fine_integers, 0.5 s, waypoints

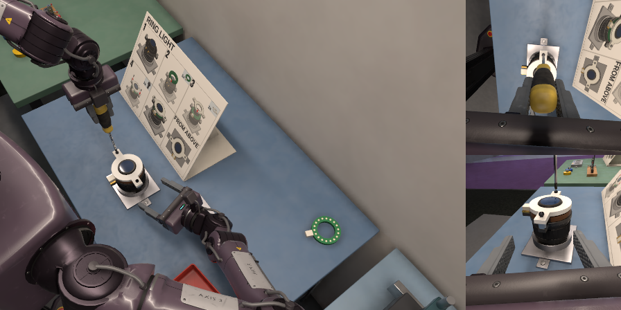R 329 -36 973, -8 97 -22, 100 8 0, 80. L 348 130 1156, 0 0 -100, 97 -23 0, 28. Base. Camera 73 -474 1937, 43 32 -85, 64 -77 4
32881,-3637,97342,-13012,-14110,-10440,7991,34831,13027,115583,24667,19449,19,2846,0,0,0

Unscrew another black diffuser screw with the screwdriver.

32891,-3634,97338,-13008,-14107,-10444,7991,34759,13015,114633,24661,19461,12,0,-3,-10,2
